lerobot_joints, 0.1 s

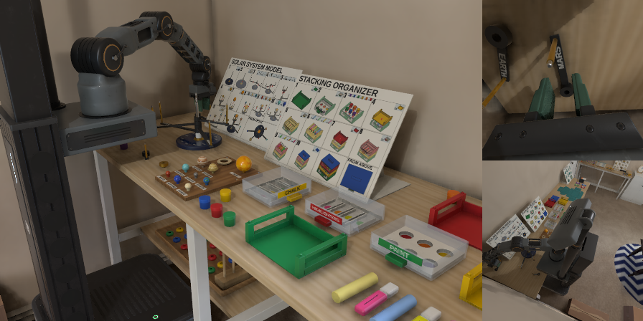R joints -30 72 56 0 52 112, 578 297 809, 0 0 -100, -99 -13 0, 28. Torso joints 545. Base. Camera -354 -1303 1285, 54 76 -37, 81 -58 -2
{"j1.pos": -29.8, "j2.pos": 71.6, "j3.pos": 55.8, "j4.pos": 0.0, "j5.pos": 52.5, "j6.pos": 112.2, "grip.pos": 30, "t1.pos": 544.6, "forward.pos": 0.0, "left.pos": 0.0, "turn_left.pos": 0.0}

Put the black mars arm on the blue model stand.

{"j1.pos": -29.7, "j2.pos": 72.6, "j3.pos": 55.5, "j4.pos": 0.0, "j5.pos": 51.8, "j6.pos": 112.1, "grip.pos": 30, "t1.pos": 544.6, "forward.pos": 0.1, "left.pos": 0.0, "turn_left.pos": 0.0}
